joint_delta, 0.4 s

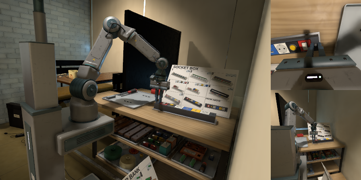R joints -10 26 -54 114 26 53 116, 422 -240 59, -1 1 -100, -12 99 1, 15. Torso joints 463. Base. Camera -367 -729 323, 74 64 -22, 66 -75 5

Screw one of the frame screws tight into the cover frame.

R603455641501412473001500
